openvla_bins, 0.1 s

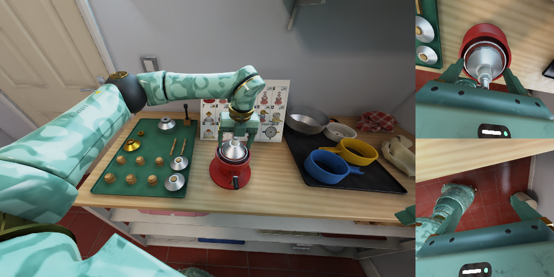R 441 152 265, 0 73 68, 100 1 -2, 110. L 94 21 488, 0 73 68, 100 4 -4, 88. Base. Head 23 43. Camera 508, 0 -73 -68

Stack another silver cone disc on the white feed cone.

128 128 128 128 128 128 255 128 128 128 128 128 128 205 128 128 128 128 128
